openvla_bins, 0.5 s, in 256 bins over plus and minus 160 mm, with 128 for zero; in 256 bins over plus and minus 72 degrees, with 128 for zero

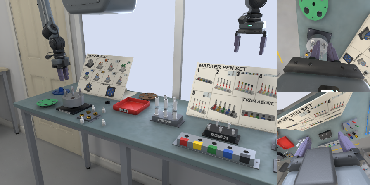R 491 -188 955, 2 95 32, 74 20 -65, 94. L -451 -86 1290, 8 95 32, 49 -32 82, 26. Base. Camera 496, -2 -95 -32

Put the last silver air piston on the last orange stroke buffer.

128 128 128 128 128 128 255 76 114 204 126 111 113 70 128 128 128
